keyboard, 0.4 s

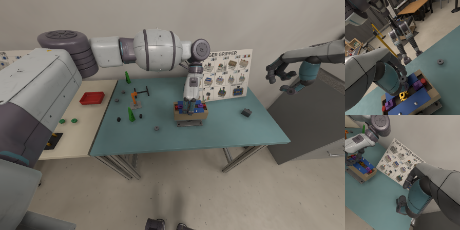R 382 261 347, 0 100 0, -26 0 97, 13, tips 24 34 133, 26 82 135, 9 54 93. L 75 429 395, 0 100 -2, 6 2 100, 21, tips 23 -36 153, 34 -77 154, 9 -76 155. Base. Head 11 51. Camera 560, 0 77 63, 100 0 0

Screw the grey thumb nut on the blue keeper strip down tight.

L> a1 r3 q45 z5 thumb 0 3 0 index 0 -3 0 middle 0 -3 0
